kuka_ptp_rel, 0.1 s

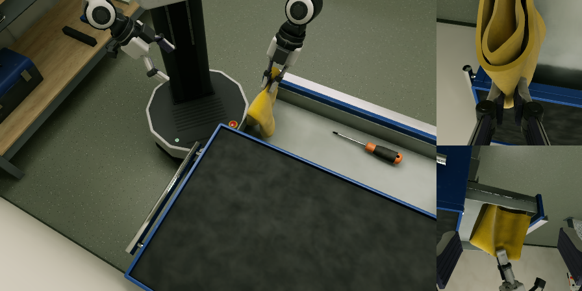R joints 156 -9 135 87 -40 -145, 439 -101 1081, 20 55 -81, -94 34 0, 95. L joints 142 -5 109 52 -32 -84, 563 141 1044, 17 -37 -91, 69 71 -15, 9. Torso joints 700. Camera 1087 -117 1766, -47 9 -88, 28 96 -5

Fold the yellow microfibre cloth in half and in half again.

L: GRIP(5.3)
